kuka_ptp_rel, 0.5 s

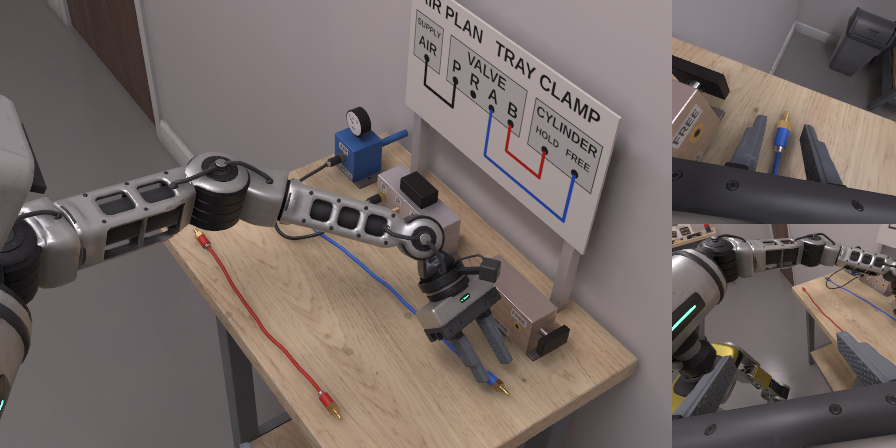R joints 59 33 -24 116 -58 89 -30, 312 -50 333, -31 84 -45, 93 37 5, 110. L joints 74 46 -89 49 -49 45 -65, 650 321 37, 53 -51 -68, -70 -72 0, 38. Torso joints 413. Base. Camera 472 -478 1079, -4 72 -70, 100 5 0

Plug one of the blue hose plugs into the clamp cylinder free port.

L: PTP_REL {A1 -2.42, A2 -1.44, A3 1.10, A4 -2.50, A5 1.02, A6 -0.40, A7 -2.78}
L: GRIP(32.7)
